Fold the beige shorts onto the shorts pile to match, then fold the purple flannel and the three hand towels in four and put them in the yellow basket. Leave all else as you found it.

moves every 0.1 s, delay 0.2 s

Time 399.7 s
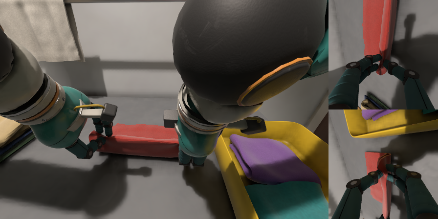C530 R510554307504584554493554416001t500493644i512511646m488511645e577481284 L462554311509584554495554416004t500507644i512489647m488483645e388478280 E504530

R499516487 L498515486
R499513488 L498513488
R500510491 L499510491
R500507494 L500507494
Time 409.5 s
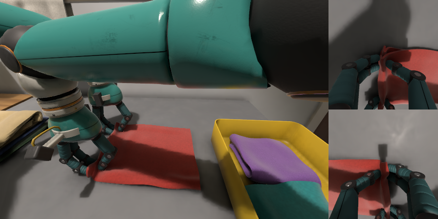C530 R459568305510599500401510508009t500487641i512514644m488514644e520500275 L460568339510600500599490494010t500513642i512486644m488486644e404488288 E504530

R503504500499500499500i500495499m500495499 L502504499t500494498m500507498
Rt500505499i500495499m500494499 L502505499t500494498i500506498
R502504500500500499500i500494499 Lt500494498i500506498m500507498
Rt500505499
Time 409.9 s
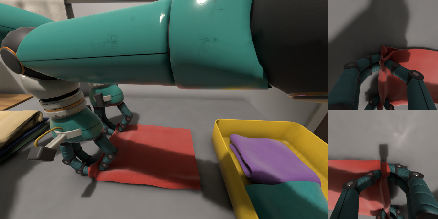C530 R460568305511599499401512507007t500489641i512513644m488513644e521500275 L461568339511599500599489494007t500511642i512488645m488487645e405489288 E504530

Rt500506499m500493498 L501505500499500499500i500506498
Ri500494498 Lt500494498
hold
Rt500506498i500493498m500492498
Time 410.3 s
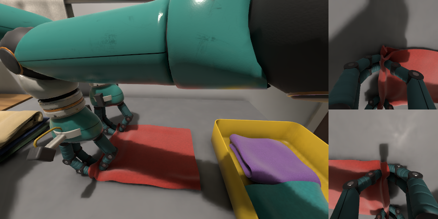C530 R460568305512599500401512507006t500489642i512512645m488513645e520500275 L461568339512599499599488494006t500510642i512488645m488487644e405489288 E504530

R501504500 L500504500
hold
R502504500t500507498
hold
Ri500493498
Lm500507498
R502502500499501499500i500492497m500491497 L500502500
R502498500 L501499500
R501493500 L502493500i500506498
R501486500t500508497 L502486500t500493498m500507498
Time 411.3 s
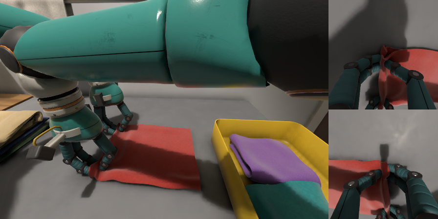C530 R460568305513599499401513508006t500489643i512512645m488513645e520500274 L461568339512599499599488494006t500510642i512488645m488487645e404489288 E504530

R502480499501500500500 L503481499501500499500i500506498m500507498
R504478498503500500500 L504479498
R506478498504500501500i500492497 L505478498502500499500t500493498i500507498m500507498
R508478498505500501500 L508477498503500498500t500493497
